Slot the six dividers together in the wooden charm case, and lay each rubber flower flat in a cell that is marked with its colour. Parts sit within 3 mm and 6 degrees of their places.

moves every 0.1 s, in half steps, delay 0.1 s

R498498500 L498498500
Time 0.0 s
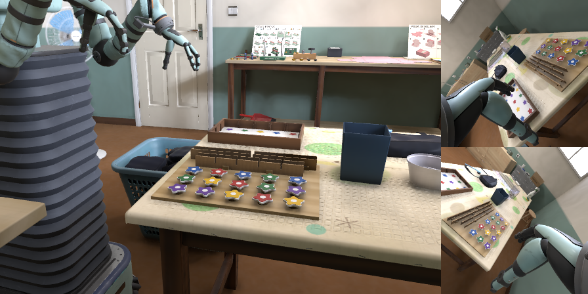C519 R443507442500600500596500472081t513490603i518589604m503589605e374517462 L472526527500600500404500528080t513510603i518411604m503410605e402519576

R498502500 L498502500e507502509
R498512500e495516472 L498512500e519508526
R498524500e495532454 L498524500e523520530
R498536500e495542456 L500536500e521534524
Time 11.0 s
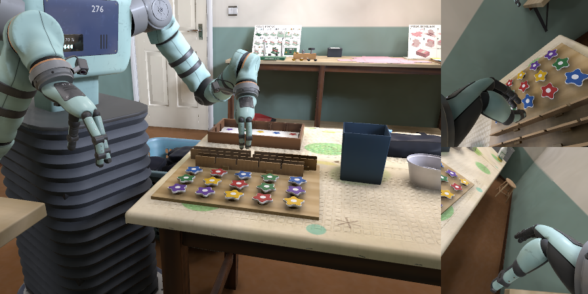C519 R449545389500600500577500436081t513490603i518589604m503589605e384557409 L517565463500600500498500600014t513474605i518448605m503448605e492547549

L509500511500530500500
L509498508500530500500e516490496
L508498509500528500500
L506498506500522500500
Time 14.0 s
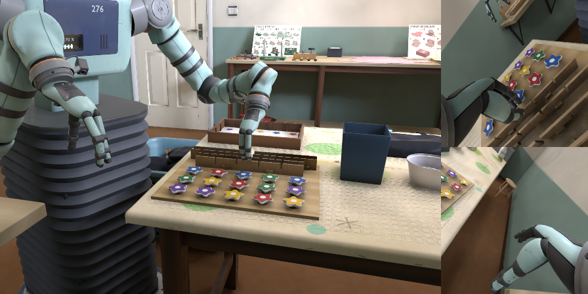C519 R449545389500600500577500436081t513490603i518589604m503589605e384557409 L519573464499600500527500596009t513471604i518449606m503449606e494547548

L497508499
L500508500
L500508500e492508493
L498508501
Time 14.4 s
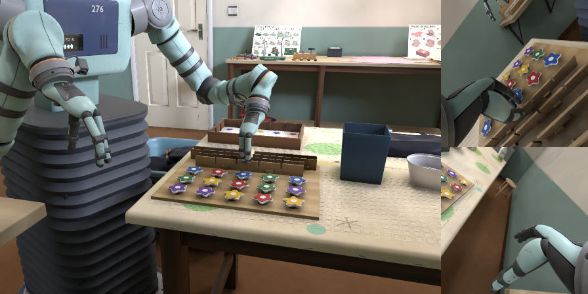C519 R449545389500600500577500436081t513490603i518589604m503589605e384557409 L519576464499600500527500596009t513471604i518449606m503449606e492548547

L498508501502498499500
L500508500
L500508500
L500504500
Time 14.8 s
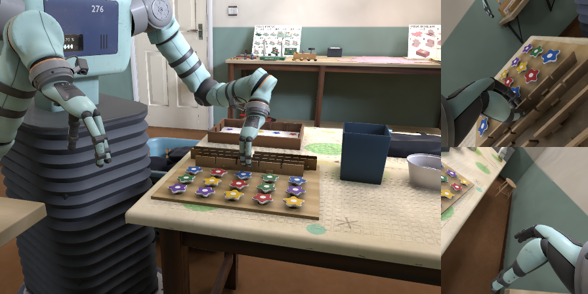C519 R449545389500600500577500436081t513490603i518589604m503589605e384557409 L520578464499600500526500597009t513471604i518449606m503449606e491549547

hold
hold
Lt500497500i500505500m500504500
Lt500495500i500506500m500506500
Lt500495500i500507499m500506499
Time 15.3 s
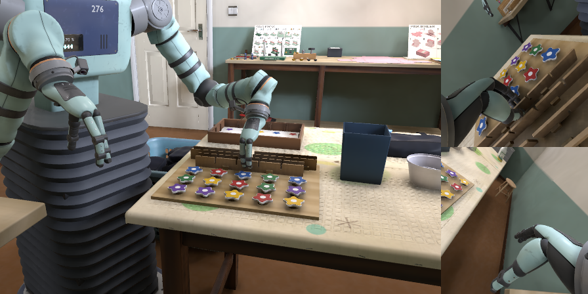C519 R449545389500600500577500436081t513490603i518589604m503589605e384557409 L520579464500600500526500597006t513470605i518452606m503451606e491549546

Lt500495500i500506499m500506499
Lt500496499i500503499m500502499
Lt501489495i499507497m500503498
Lt502482492i499511495m500505497
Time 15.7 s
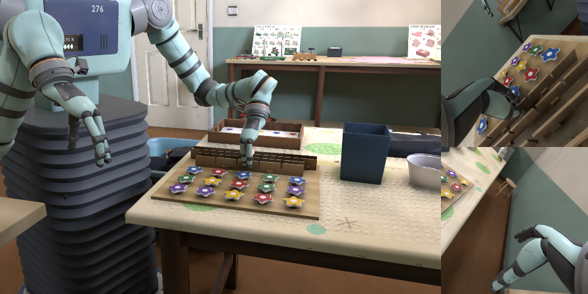C519 R449545389500600500577500436081t513490603i518589604m503589605e384557409 L520579464500600500526500597000t513468605i518456606m503455606e491549546

Lt502481492i499512495m501506497
hold
hold
L498492501i497512494
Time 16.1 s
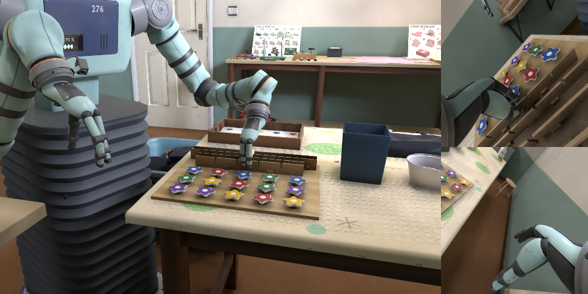C519 R449545389500600500577500436081t513490603i518589604m503589605e384557409 L520579464500600500526500597000t513466604i520456606m504455605e491549546

L498488501
L498484501
L498480501
L497472499
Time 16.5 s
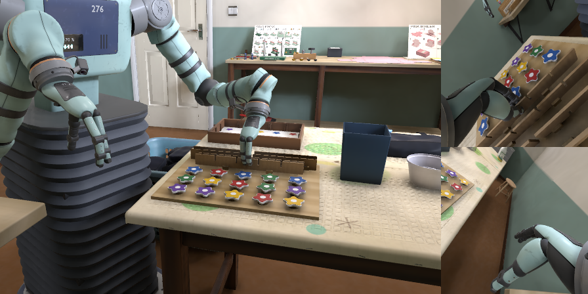C519 R449545389500600500577500436081t513490603i518589604m503589605e384557409 L520577464500600501526500597000t513466604i518456605m504455605e492548547

L496466500
L497464502
L499464503e512490500
L503468514
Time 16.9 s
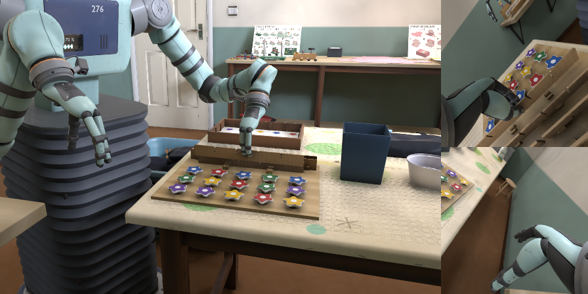C519 R449545389500600500577500436081t513490603i518589604m503589605e384557409 L519570464500600501526500597000t513466604i518456605m504455605e496545548

L505474529
L508484546
L511494560
L512498565500502500500
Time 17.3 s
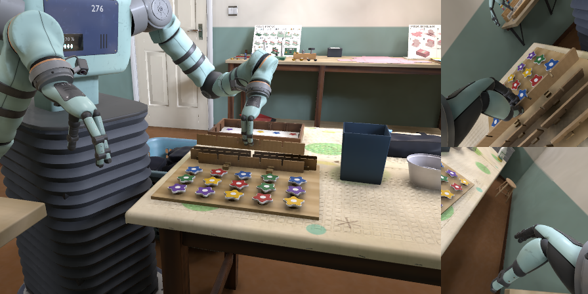C519 R449545389500600500577500436081t513490603i518589604m503589605e383557409 L521566472500600500526500597000t513466604i518456605m504455605e495542556

L510498566e480492546
L507498565
L506498563500500500500
L508496562
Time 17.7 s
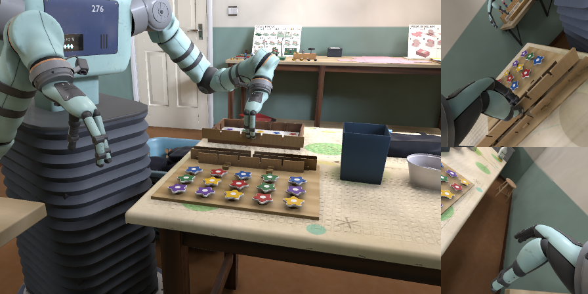C519 R449545389500600500577500436081t513490603i518589604m503589605e384557409 L524566487500600500526500596000t513466604i518456605m504455605e490539567

L511496563
L512498562e481488532
L512498562500502500500
L511496563
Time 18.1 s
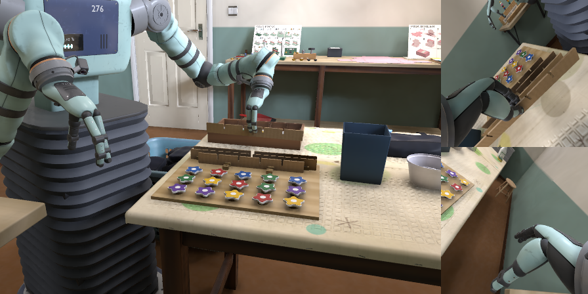C519 R449545390500600500577500436081t513490603i518589604m503589605e384557409 L527566501500600499527501596000t513466604i518456605m504455605e486536575

L508496562
L507496565e481488527
L507496565
L508496562502502499500
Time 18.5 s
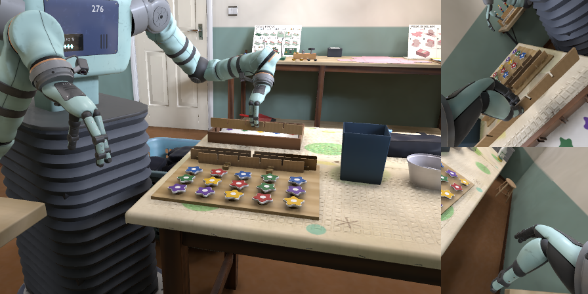C519 R449545389500600500577500436081t513490603i518589604m503589605e384557409 L529566515500600499527501596000t513466604i518456605m504455605e481533582

L508496562
L509502564
L510506561
L508506546
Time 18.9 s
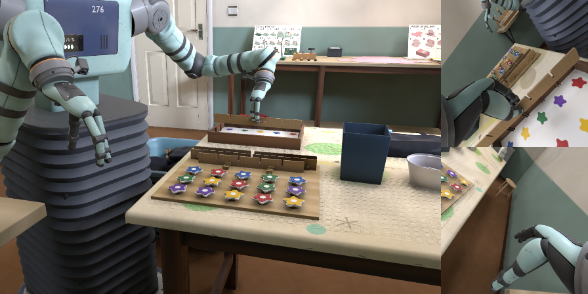C519 R449545390500600500577500436081t513490603i518589604m503589605e384557409 L531566529500600499528501596000t513466604i518456605m504455605e477529587

L505506529e495502499
L501502513
Lt503482492i499512495m499507496
hold
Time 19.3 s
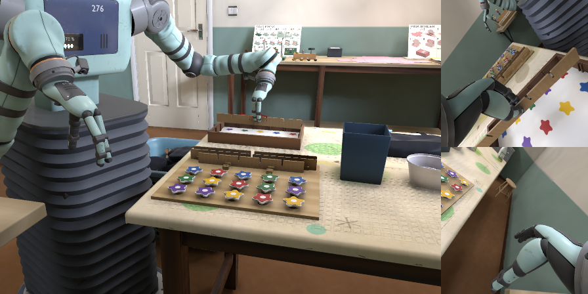C519 R449545390500600500577500436081t513490603i518589604m503589605e383556409 L533568535500600499528501596000t513466604i518456605m504455605e476530586

hold
hold
Li496511495m501506497
L498496501
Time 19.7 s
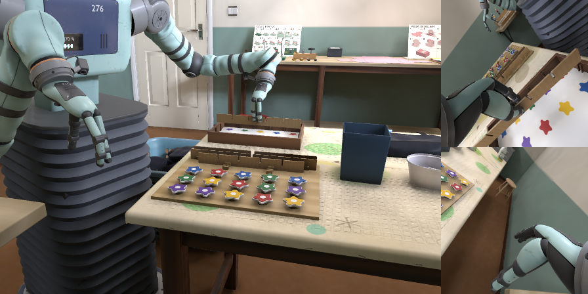C519 R449545390500600500577500436081t513490603i518589604m503589605e383556409 L533568535500600500528500596000t514467604i521457605m502456605e476530587

hold
hold
hold
L497500499498500501500
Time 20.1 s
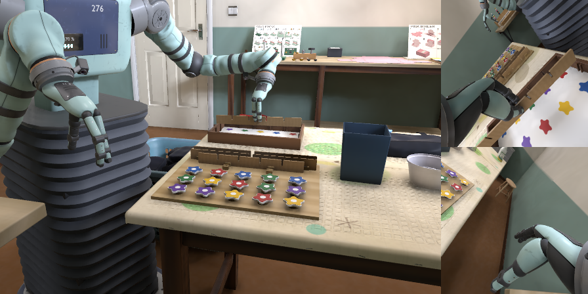C519 R449545390500600500577500436081t513490603i518589604m503589605e383556409 L533568535500600500528500596000t513466604i518456605m503456605e476530587

L497504499497498502500
L496506500496498500500
L494506501496498500500
L495506503497496502500
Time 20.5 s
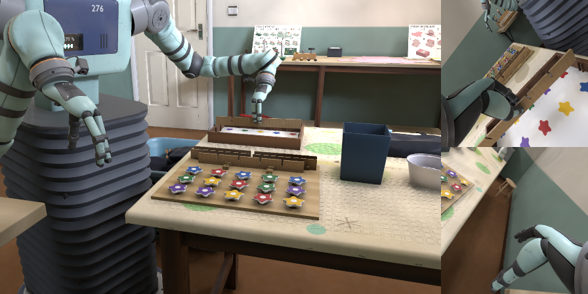C519 R449545390500600500577500436081t513490603i518589604m503589605e383556409 L532569535499600497527503596000t513466604i518456605m503456605e475531586

L497506502495496503500
L498504501
L498502501497500499500
hold
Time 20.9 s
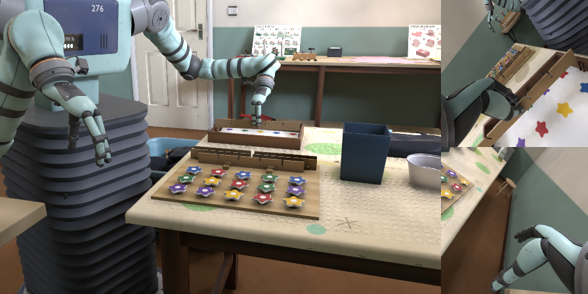C519 R449545390500600500577500436081t513490603i518589604m503589605e383556409 L532571535498600494525506597000t513466604i518456605m503456605e474532585

hold
hold
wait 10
L497496499498502501500
L497496499499504503500t501482492i499513494m501505498
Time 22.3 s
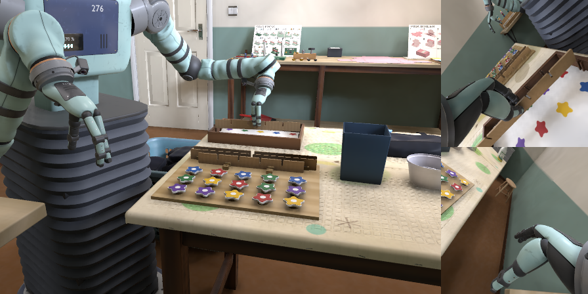C519 R449545390500600500577500436081t513490603i518589604m503589605e383556409 L532571535497600493526508596000t513466604i518456605m503456605e474532585

hold
L497496499498504501500
L497496499498504501500i494510495m501508496
L497496499498504501500
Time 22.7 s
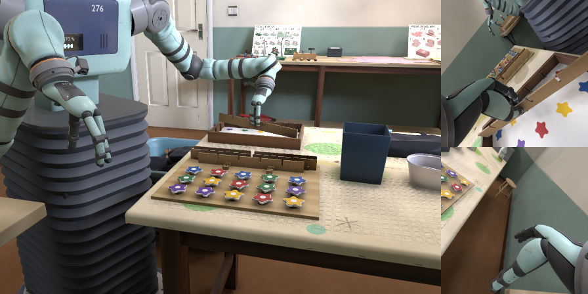C519 R449545390500600500577500436081t513490603i518589604m503589605e383556409 L532572535496600492528509596000t512467604i521458605m504454606e475532585

hold
Lt504481492i499510495
hold
hold
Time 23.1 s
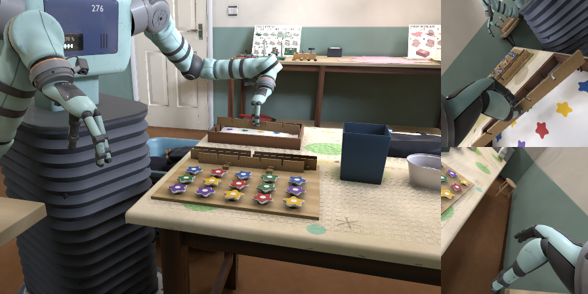C519 R449545390500600500577500436081t513490603i518589604m503589605e383556409 L532571535495600492529509595000t512466604i515456605m505455605e476532585

hold
hold
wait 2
L500494500t506473486i501518492m500510495
L502494499500496500500t507466479i500523487m500512493
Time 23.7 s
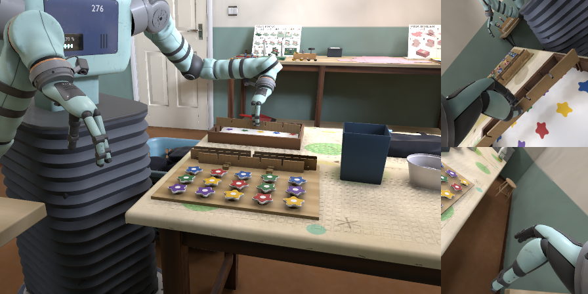C519 R449545390500600500577500436081t513490603i518589604m503589605e383556409 L532571535495600492529509595000t512466604i515456605m505455605e476532585

L500494500m499513493
L499492503500496500500t507466478i498524486m500513492
hold
hold
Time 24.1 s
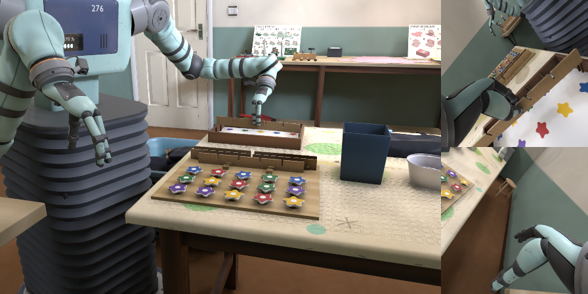C519 R449545390500600500577500436081t513490603i518589604m503589605e383556409 L532571535495600492527509596000t513465604i518457605m505455606e476531586

hold
hold
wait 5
L497498499497498499500
L497498499496496500500
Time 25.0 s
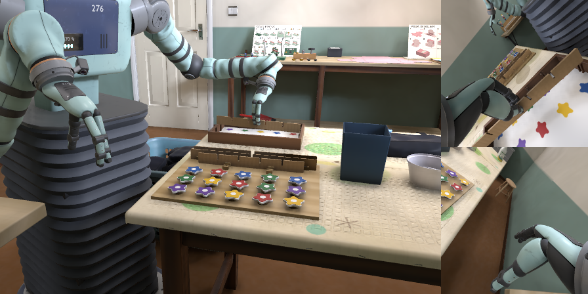C519 R449545390500600500577500436081t513490603i518589604m503589605e383556409 L532571535496600491526510596000t513465604i518456605m505455606e475532585

L498498501496496500500
L498498501495498499500m499514491
L496498500495498499500
L496498500495496499500
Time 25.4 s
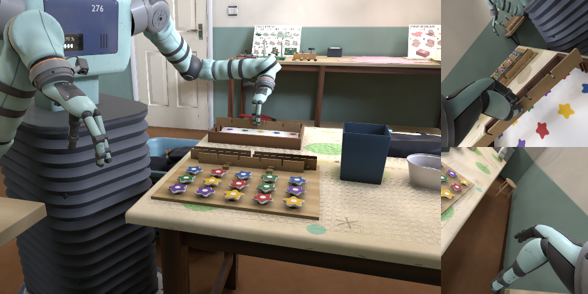C519 R449545390500600500577500436081t513490603i518589604m503589605e383556409 L532571535496599487524513596000t513465604i518456605m504455605e474533585

L498498501495496499500
L498498501496498500500t507467479m501513493
hold
hold
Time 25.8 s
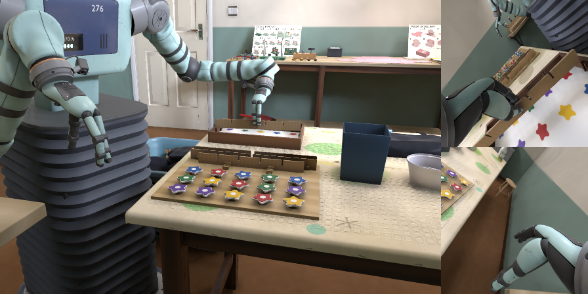C519 R449545390500600500577500436081t513490603i518589604m503589605e383556409 L532571535496599483522517596000t513465604i518456605m503456605e473534585

hold
hold
hold
hold
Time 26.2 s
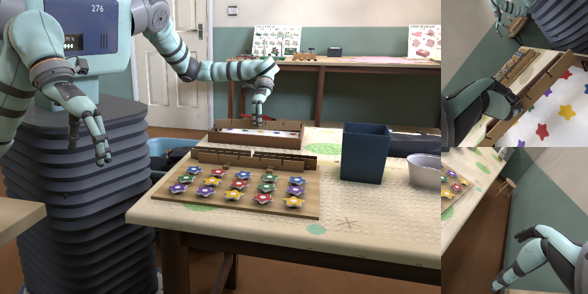C519 R449545390500600500577500436081t513490603i518589604m503589605e383556409 L532571535496599484522517596000t513465604i518456605m502456605e473534585

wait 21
Lt506467479i497525485m502513492
hold
hold
hold
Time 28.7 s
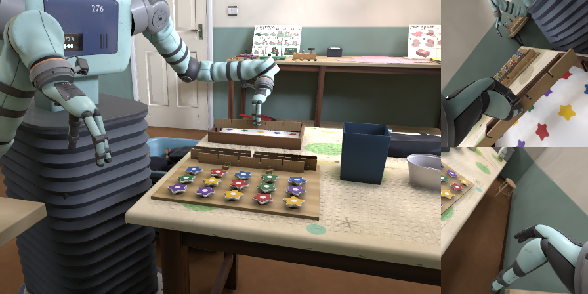C519 R449545390500600500577500436081t513490603i518589604m503589605e383556409 L532571535496599484522517596000t513465604i518456605m505456605e473534585

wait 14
L497498499497502499500
L497498499497504499500
L499496498498504501500
L498496497498506501500
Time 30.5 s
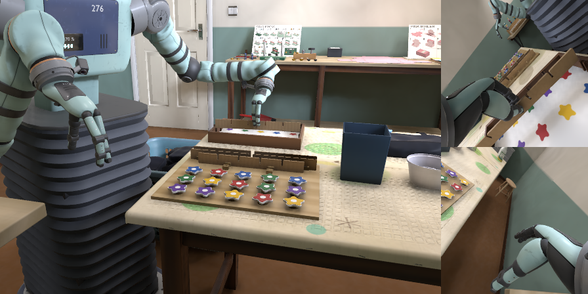C519 R449545390500600500577500436081t513490603i518589604m503589605e383556409 L532571535496598482524518595000t513465604i518456605m505456605e473534585

L496496498499506498500
L497498499499504498500
hold
L497498499499502498500
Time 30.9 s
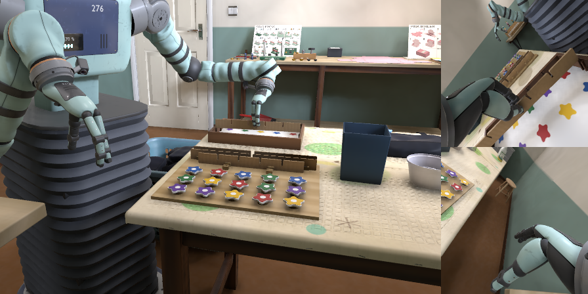C519 R449545390500600500577500436081t513490603i518589604m503589605e383556409 L532572535496598481527519594000t513465604i518456605m505456605e474534584

L497498499498500497500
L498500501
hold
L499498503
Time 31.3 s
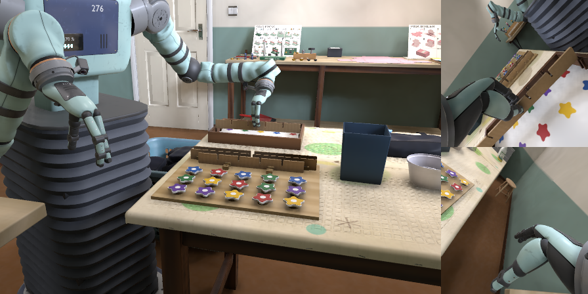C519 R449545390500600500577500436081t513490603i518589604m503589605e383556409 L532572535497598481527520594000t513465604i518456605m505456605e473534584

L499496505
L500496507
L500496507
hold
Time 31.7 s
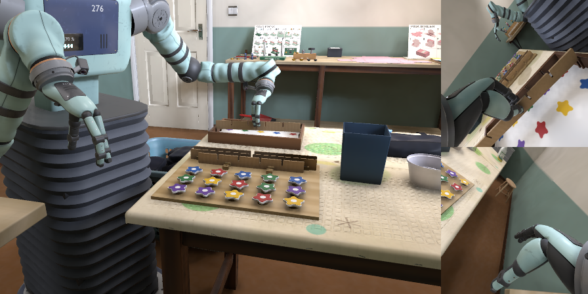C519 R449545390500600500577500436081t513490603i518589604m503589605e383556409 L532572536497598480527520594000t513465604i518456605m505456605e473534584

L497498499501500497500
L496498498
L495498496499502498500
L495498496
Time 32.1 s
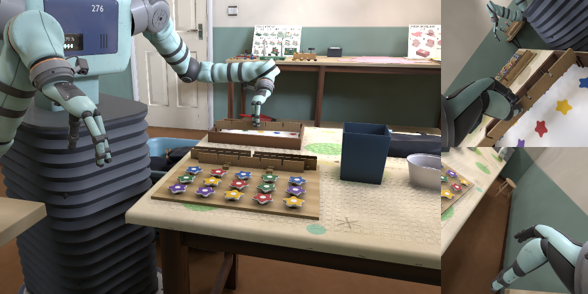C519 R449545389500600500577500436081t513490603i518589604m503589605e383556409 L532573536498598480528519594000t513465604i518456605m505456605e473534584

hold
L498496497
hold
L497496499
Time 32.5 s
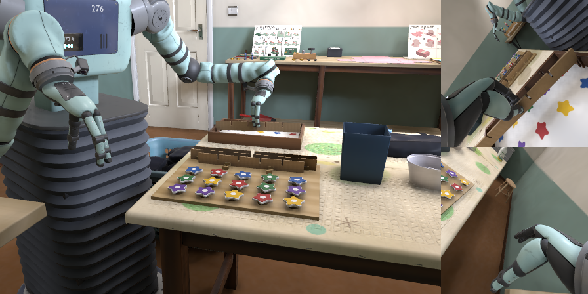C519 R449545390500600500577500436081t513490603i518589604m503589605e383556409 L532573535498598480528519594000t513465604i518456605m505456605e473535584

Lt507467479m499514491
hold
hold
L498498501
hold
